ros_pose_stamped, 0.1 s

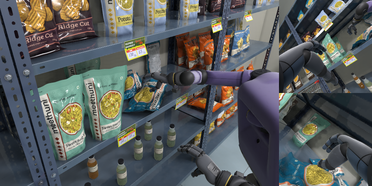R 691 -229 1051, 63 -24 -74, 69 -26 67, 38, tips 17 13 106, 26 67 107, 7 67 107. L 565 219 974, 64 -56 -53, -42 33 -85, 83, tips 17 11 104, 26 -92 107, 7 -92 107. Camera 732 795 1547, 0 -89 -46, -100 0 -1
right_pose: {position: {x: 0.6913, y: -0.2286, z: 1.0511}, orientation: {x: 0.767, y: 0.531, z: 0.205, w: 0.296}}
right_gripper: {position: 0.0381}
right_thumb: {thumb_x: 0.0166, thumb_y: 0.0135, thumb_z: 0.1059}
right_index: {index_x: 0.0263, index_y: 0.0672, index_z: 0.1068}
right_middle: {middle_x: 0.0072, middle_y: 0.0671, middle_z: 0.1068}
left_pose: {position: {x: 0.5650, y: 0.2188, z: 0.9744}, orientation: {x: -0.371, y: 0.793, z: -0.444, w: 0.193}}
left_gripper: {position: 0.0826}
left_thumb: {thumb_x: 0.0168, thumb_y: 0.0108, thumb_z: 0.1042}
left_index: {index_x: 0.0263, index_y: -0.0918, index_z: 0.1066}
left_middle: {middle_x: 0.0072, middle_y: -0.0918, middle_z: 0.1066}

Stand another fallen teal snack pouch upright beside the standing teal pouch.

right_pose: {position: {x: 0.6912, y: -0.2281, z: 1.0521}, orientation: {x: 0.768, y: 0.531, z: 0.204, w: 0.295}}
right_gripper: {position: 0.0403}
right_thumb: {thumb_x: 0.0168, thumb_y: 0.0128, thumb_z: 0.1060}
right_index: {index_x: 0.0263, index_y: 0.0676, index_z: 0.1066}
right_middle: {middle_x: 0.0072, middle_y: 0.0674, middle_z: 0.1067}
left_pose: {position: {x: 0.5651, y: 0.2188, z: 0.9738}, orientation: {x: -0.371, y: 0.793, z: -0.444, w: 0.193}}
